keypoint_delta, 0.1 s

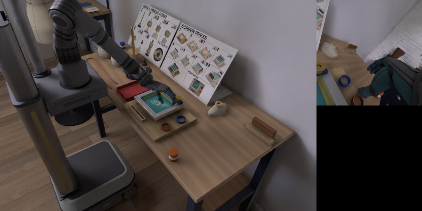R 39 633 783, 37 92 -13, 75 -38 -54, 52, tips 12 7 105, 18 72 105, 4 72 105. Base. Camera 762, 0 64 77, 100 0 0

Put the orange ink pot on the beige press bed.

R513509437474502471493500486t500500500i500500500m500499500 B500500500
